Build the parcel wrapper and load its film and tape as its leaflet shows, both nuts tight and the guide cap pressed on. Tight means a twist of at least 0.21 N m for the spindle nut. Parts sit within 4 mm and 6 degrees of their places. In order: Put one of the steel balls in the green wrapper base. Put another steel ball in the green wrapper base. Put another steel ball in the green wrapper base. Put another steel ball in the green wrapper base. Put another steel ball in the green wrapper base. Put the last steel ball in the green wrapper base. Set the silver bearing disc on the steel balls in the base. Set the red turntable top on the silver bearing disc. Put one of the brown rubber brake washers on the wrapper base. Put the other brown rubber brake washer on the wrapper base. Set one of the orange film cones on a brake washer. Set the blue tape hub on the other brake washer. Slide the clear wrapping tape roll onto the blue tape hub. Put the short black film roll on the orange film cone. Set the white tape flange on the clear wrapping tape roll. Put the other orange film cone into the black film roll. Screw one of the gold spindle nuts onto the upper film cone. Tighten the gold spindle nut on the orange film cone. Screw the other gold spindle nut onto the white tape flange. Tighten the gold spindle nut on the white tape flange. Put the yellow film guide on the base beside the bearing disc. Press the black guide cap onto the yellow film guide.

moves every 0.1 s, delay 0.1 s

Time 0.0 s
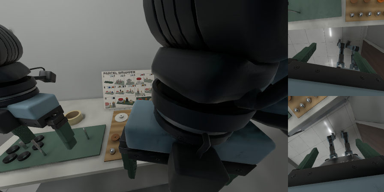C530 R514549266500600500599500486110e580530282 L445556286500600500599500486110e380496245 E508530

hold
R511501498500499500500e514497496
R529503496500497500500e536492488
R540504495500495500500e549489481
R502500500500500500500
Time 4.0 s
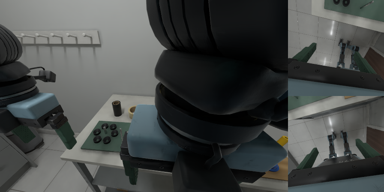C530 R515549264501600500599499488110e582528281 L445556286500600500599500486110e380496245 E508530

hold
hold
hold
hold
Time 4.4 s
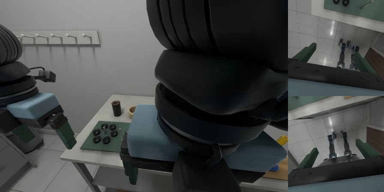C530 R515549264500600500599500488110e582528281 L445556286500600500599500486110e380496245 E508530

hold
R518506504e526494491
R536512508e551490481
R544514509e559489473
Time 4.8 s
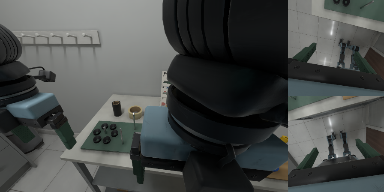C530 R522552266501600500599499488110e593525277 L445556286500600500599500486110e380496245 E508530

R543514509e555488468
R542514510500501500500e551492466
R542513510e544503470
R543514509e540509470
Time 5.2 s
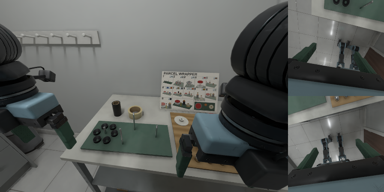C530 R541558270500600500599500487110e615524264 L445556286500600500599500486110e380496245 E508530

R543514509e537509468
R542513509e533513469
R541514509e530518471
R542516509500501500500
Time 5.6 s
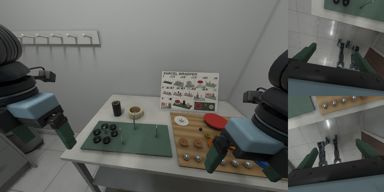C530 R559564274500600500599500487110e630529250 L445555286500600500599500486110e380496245 E508530

R541515509
R536513508
R530510508
R523507506
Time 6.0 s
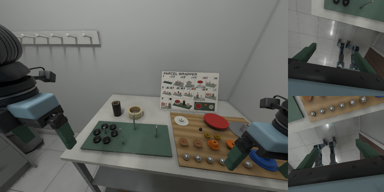C530 R575570278499600500599501487110e638537239 L445556286500600500599500486110e380496245 E508530

R515504504
R507502502
hold
hold
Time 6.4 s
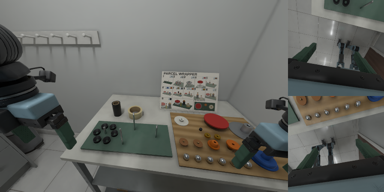C530 R579571279500600500599500487110e640539236 L445556286500600500599500486110e380496245 E508530

hold
E492507
E474525
E454543
E449548
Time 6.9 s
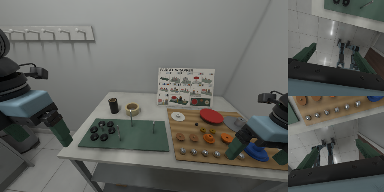C535 R574569286500600500600500495110e638537249 L440554281500600500600500495110e379494235 E503534

E463534
hold
hold
hold
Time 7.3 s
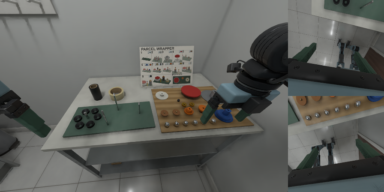C541 R566566295500600500600500508110e634534267 L434551274500600500600500508110e379491220 E496541

hold
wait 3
B504504500
B510510500
B516517500
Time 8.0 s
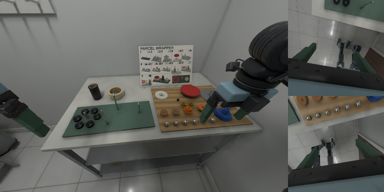C541 R565566295500600500600500508110e633534268 L433551274499600501600501508110e378491220 E495541

R498500502 B521523500
B525528500
B529532501
B531534501
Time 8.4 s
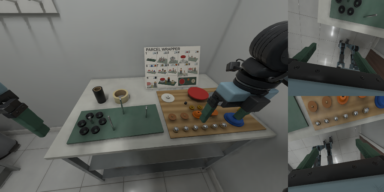C541 R566566295500600500600500508110e634534267 L433551274500600500600500508110e378491220 E495541

B532535500
B531533500
B528531500
B525527501
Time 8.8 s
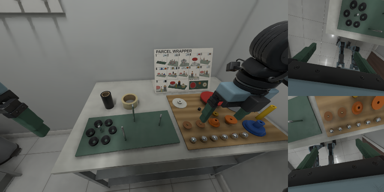C541 R566566295500600500600500508110e634534266 L434551274500600500600500508110e379491220 E495541

B521523500
B515517500
B509510500
hold
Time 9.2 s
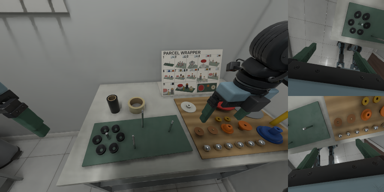C541 R566566295500600500600500508110e635534266 L434551274500600500600500508110e379491219 E495541

hold
hold
hold
hold
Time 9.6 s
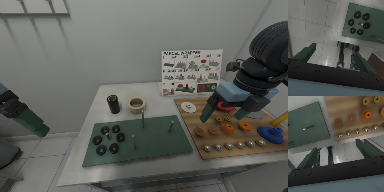C541 R566566295500600500600500508110e634534267 L433551274500600500600500508110e379491220 E495541

E500503
E500519
E500540
E500554
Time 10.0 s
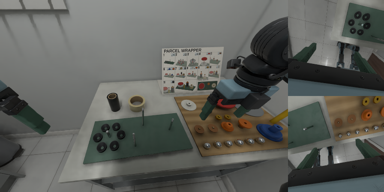C545 R566565296500600500600500508110e634532267 L433549274500600500600500508110e379490220 E495545

E500547
hold
hold
hold
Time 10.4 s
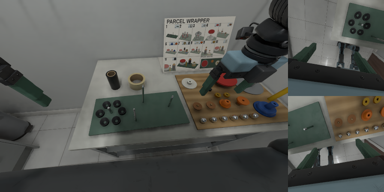C554 R566561298500600500600500508110e634529270 L433546276500600500600500508110e379486223 E495554

hold
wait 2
R500501500500500500492 L499500499
R501508498 L492500497500503500500
R503516496500500500485 L484501494500507500500
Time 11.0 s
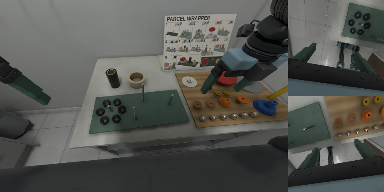C554 R566563298500600500600500508102e634530269 L432546276500600500600500506110e377488222 E495554

R505523495 L477501492500510500500
R506528495500500500486 L471502490500512500500
R505531494 L468501489500513500500
R504532493500500500486 L467501489500514500500
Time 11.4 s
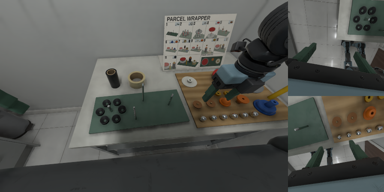C554 R568574296500600500600500508074e638535265 L420547272500600501599500489110e368500215 E495554

R505532493 L467501490500514501500
R506532494500500500486 L467502489500513501500
R505531494 L468502488500513501500
R504529494500501500495e504506492 L469501488499513501500
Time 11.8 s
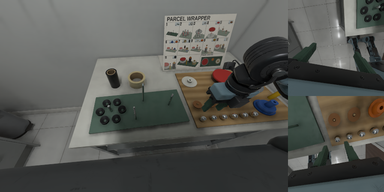C554 R570588293500600500600500508047e640540261 L406547267501600501595500469110e361519210 E495554

R502523496 L475499491499510501500
R502515498 L483498494500506501500e497517496
L491499497500503501500e499506497
R501502499
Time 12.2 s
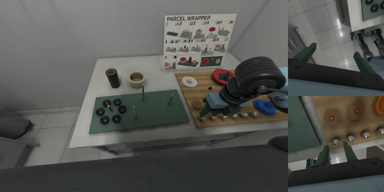C554 R571595292500600500600500507042e641541259 L399547264500600501591500459110e359529209 E495554

R500501500
hold
R500501500500500500503
R500505500
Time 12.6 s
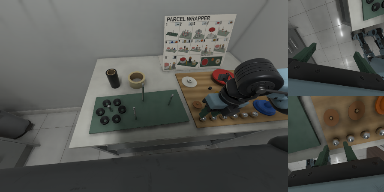C554 R571596292500600500600500507045e641541259 L398547264500600501591500459110e359528209 E495554

R500511500500500500492
R500517501
R500520501500499499500
R500517500
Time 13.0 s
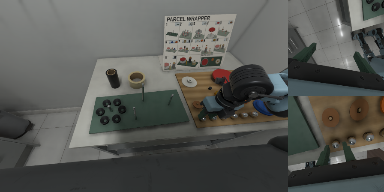C554 R571602292500600500600500508037e641544260 L398547264500600501591500459110e359528209 E495554

R500511500500500500500
R500505500
R500502500500500500503
R500500500
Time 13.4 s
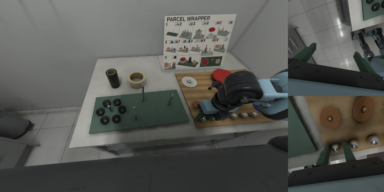C554 R571606292501600499600500508040e641545260 L398547264500600501591500459110e359528209 E495554

R500500500500500500496
hold
hold
R500499500500500500495
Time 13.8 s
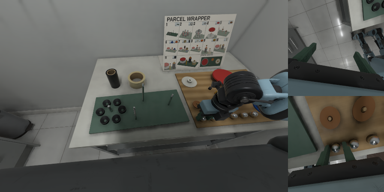C554 R571606292501600500600500508036e641545260 L398547264500600501591500459110e359528209 E495554

hold
R500500500500500500495
hold
R500500500500500500495
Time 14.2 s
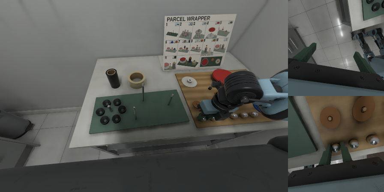C554 R571606292501600499600500508026e641545260 L398547264500600501591500459110e359528209 E495554

hold
R500500500500500500495
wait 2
R500489500
R499477501
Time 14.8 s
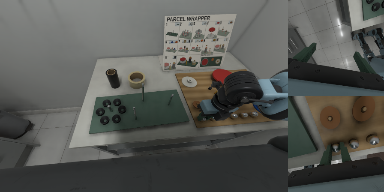C554 R571604292500600499600500508024e641544260 L398547264500600500591500459110e359528209 E495554

R493467501
R486463501500498500500
R477466501500496500500
R468472501500494500500e480488532
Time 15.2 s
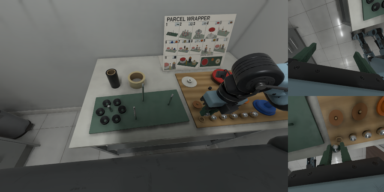C554 R565589292500600500599500511024e638540266 L398547264500600501591500459110e359528209 E495554

R462476502500493500500e473487537
R460477503500493500500e469487537
R460478502500494500500e467487534
R460479501500494500500e464487532
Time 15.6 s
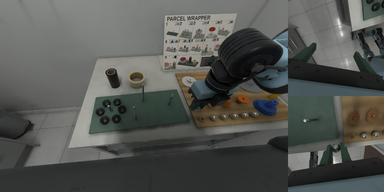C555 R549579293501600500598499521024e624535282 L398547264500600500591500459110e359528209 E495554

R459482503500493501500e462488529
R458486504501492501500e461490526
R456489506502493501500e460491524
R456495507502493502500e459493521
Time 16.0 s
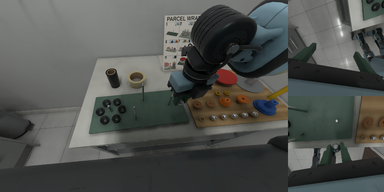C554 R530573295500600501595500531024e607530294 L398547264500600501591501459110e359528209 E495554

R456498507503492502500
R456497507503492502500
R455498508503493502500
R454500509503493502500
